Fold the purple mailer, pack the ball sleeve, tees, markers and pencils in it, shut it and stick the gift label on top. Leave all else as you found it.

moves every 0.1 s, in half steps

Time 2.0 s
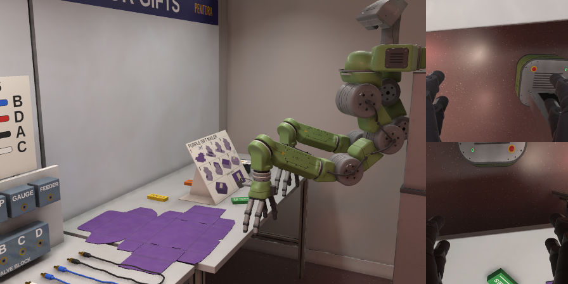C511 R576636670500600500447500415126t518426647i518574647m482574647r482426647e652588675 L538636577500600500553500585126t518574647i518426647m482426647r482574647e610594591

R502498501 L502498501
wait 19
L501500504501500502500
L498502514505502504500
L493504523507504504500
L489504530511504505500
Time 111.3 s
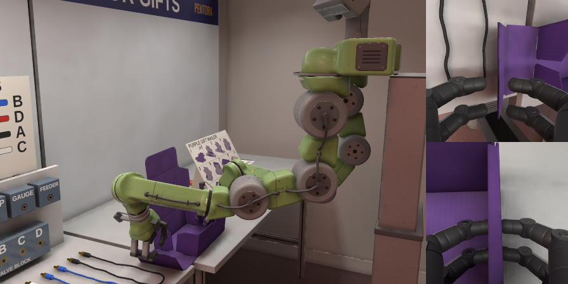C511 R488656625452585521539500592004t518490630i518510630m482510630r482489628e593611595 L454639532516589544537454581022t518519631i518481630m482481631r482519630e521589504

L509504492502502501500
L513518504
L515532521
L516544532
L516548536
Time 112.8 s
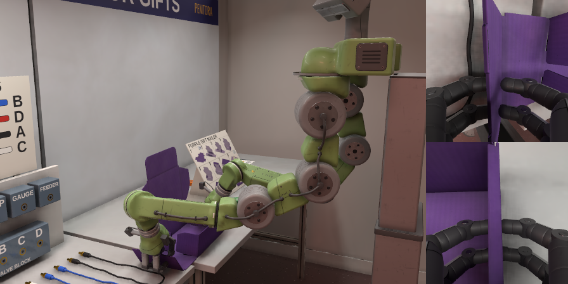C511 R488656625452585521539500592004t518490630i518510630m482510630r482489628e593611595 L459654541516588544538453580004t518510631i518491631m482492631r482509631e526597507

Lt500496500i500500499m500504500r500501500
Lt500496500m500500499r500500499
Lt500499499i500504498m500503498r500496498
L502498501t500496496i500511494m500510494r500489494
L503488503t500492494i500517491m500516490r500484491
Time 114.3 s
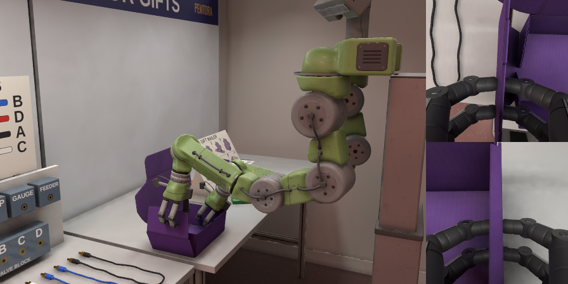C511 R488656626452585521540500592005t518490629i518511630m482510630r482489628e593611595 L466631562480598494539513591000t518508632i518495631m482493629r482508629e538591522

L531488570486496511500t501491493i500510493m500512494r500488494
L521496542t500497498i500504498m500505498r500496498
L508498515t499500500i500499500m500501500r500501500
Lt499501500i500499500m500500499r500502500
L500498500501500502500t500501499i500498500m500499500r500502500
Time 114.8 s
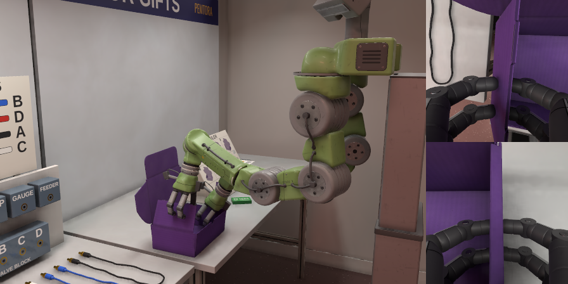C511 R488656626452585521540500592004t518490629i518511630m482510630r482489628e593611595 L470630571476596488537521591001t518511633i518494631m482491630r482509630e538589528

Lt500502498i500497499m500499499r500502499
Lt500505499i500492500m500496500r500506500
Lt500511499i500487499m500489499r500511500
Lt500515499i500484500m500481500r500516501
Lt501516499i500482500m500475499r500518502
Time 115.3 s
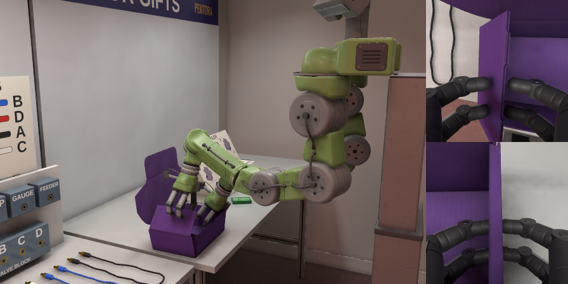C511 R488656626452585521540500592004t518490630i518510630m482510630r482489628e593611595 L469630571475596488537521591024t518522632i518482631m482480630r482519630e539589527

Lt500512501i500485502m500476501r500514503
Lt500506501i500490501m500487501r500508501
L499498496502500499500m500500502
L492492477515502490500m500506501
L487482452528504481500m500507501
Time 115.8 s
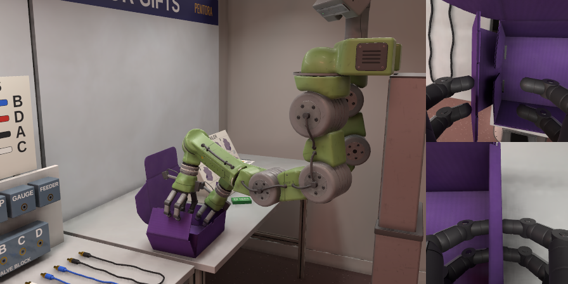C511 R488656626452585521540500592004t518490630i518510630m482510630r482489628e593611595 L469629570478597492538516591050t518533632i518467632m482463632r482532632e538590526

L479472429534506477500
L474468417535506475500
L468468409531506472500
L465474406529504473500
L463502408527502473500
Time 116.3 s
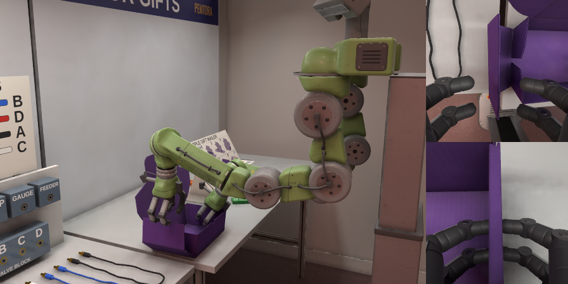C511 R488656626452585521540500592004t518490630i518510630m482510630r482489628e593611595 L463622551499598520542482589050t518533632i518467632m482467632r482533632e532585513

L465534413526502474500
L474562434526502476500
L483576458525500480500
L497578489519500487500
L508574509515500492500
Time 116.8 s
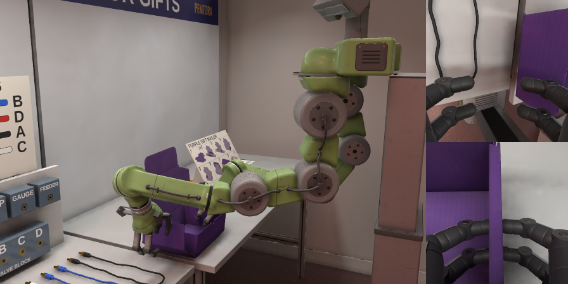C511 R488656625452585521540500592004t518490630i518510630m482510630r482489628e593611595 L457637534520587545536451579050t518533632i518467632m482467632r482533632e522588504

L509546513509500497500
L506516508
hold
hold
L502500501
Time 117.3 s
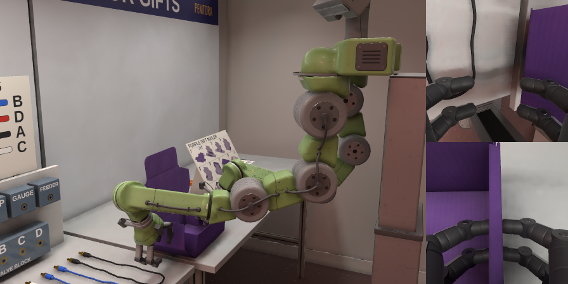C511 R488656625452585521540500592004t518490630i518510630m482510630r482489628e593611595 L458643536522585549535447577050t518533632i518467632m482467632r482533632e522591504

hold
hold
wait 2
Rt500506496r500509494 L521518542502500499500
L540534583505500497500
Re504500499 L547530595505500497500e534552527
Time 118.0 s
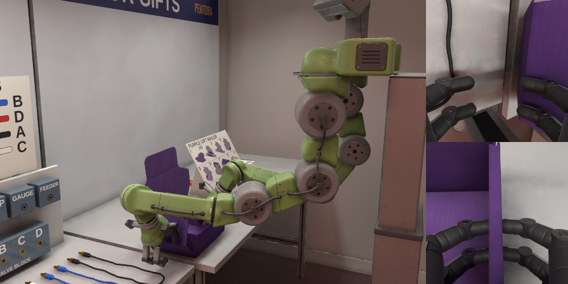C511 R488656625452585521540500592004t518490630i518510630m482510630r482489628e593611595 L463647547523584550534445576050t518533632i518467632m482467632r482533632e524594507

L543512586
L538496570
L529484557
L524474547
L524470545t501503501
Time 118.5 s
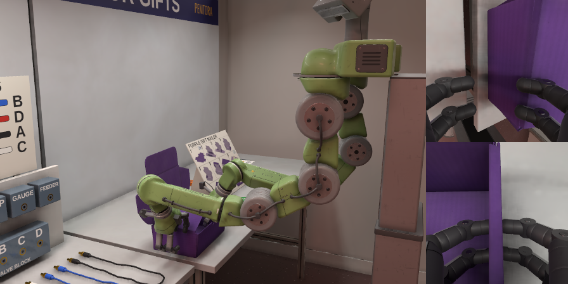C511 R488656626452585521540500592005t518490629i518510630m482510630r482489628e593611595 L469644562522583551534444576045t518528630i518467632m482467632r482528630e530600511

L524474547496500501500t501505502r500504502
L524482547493500504500t501505502i500503499m500503499r500504502
Rm500488492 L519494541486500511500t500504502r500505502
L510504528482500518500t500499500r500498501
L502514515476500526500t499496499i500504499m500503499r500496500
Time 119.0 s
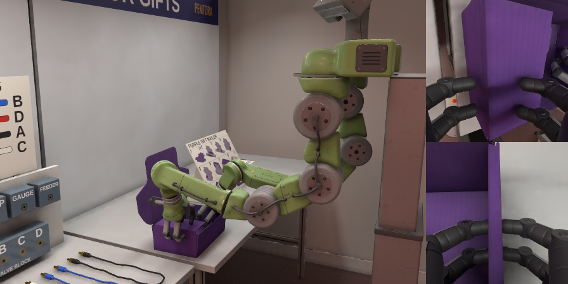C511 R488656626452585521539500592004t518490629i518510630m482510630r482489628e593611595 L473641571516588544537453580047t519532631i518469631m482470631r482530631e533600516

L494524507469498535500t500493499i500506499m500506499r500495500
L489528503469494541500t500491500r500500499
L487530500473492542500t500495500i500505500m500505500r500501500
L488532499475492543500i500505500m500505500
L488534499479492542500t500497500i500501500m500505500
